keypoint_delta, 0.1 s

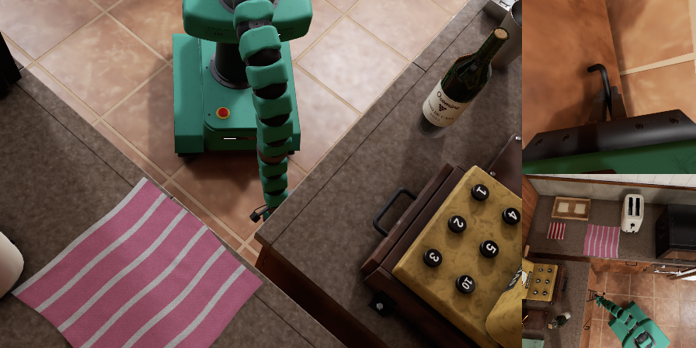R 272 1705 548, 23 73 -64, -60 62 50, 10. Camera 1874, 11 90 42, 99 -12 0

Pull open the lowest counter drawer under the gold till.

R475500521493507505505495496
